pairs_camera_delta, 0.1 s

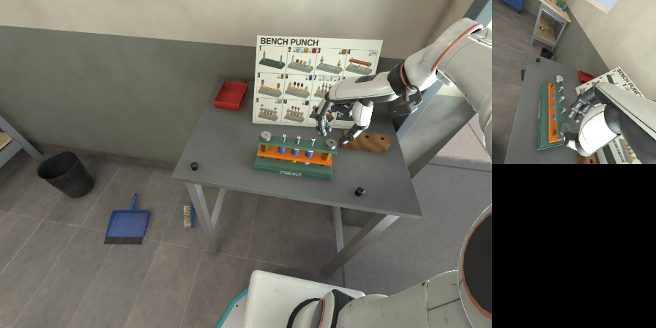R 245 -84 630, 1 62 79, -72 -54 43, 33, tips 21 39 176, 34 94 178, 9 94 178, -14 58 93, -30 56 84. Base. Camera 597, 0 -63 -78

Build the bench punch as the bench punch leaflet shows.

position x=+1 y=+0 z=+1 rotation rx=-1.0 ry=-12.7 rz=-14.1 grip=-1 thumb thumb_x=+0 thumb_y=+0 thumb_z=+0 index index_x=+0 index_y=+1 index_z=+0 middle middle_x=+0 middle_y=-1 middle_z=+0 little little_x=+0 little_y=+0 little_z=+0 | base forward=+0 left=+0 turn_left=+0.0
